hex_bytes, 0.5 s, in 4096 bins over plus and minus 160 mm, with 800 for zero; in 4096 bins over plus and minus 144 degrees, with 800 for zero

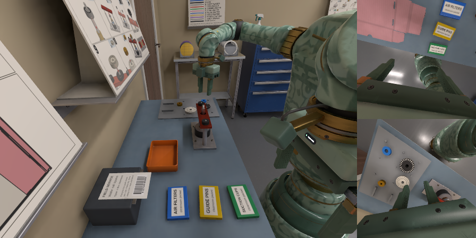R 106 306 725, -1 100 0, 71 1 -71, 38. L 183 246 168, 0 100 0, -1 0 100, 110. Base. Camera 434, -2 53 85, 100 4 0

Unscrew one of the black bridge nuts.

6579126EB801802B83A80800800800800800800000800800800
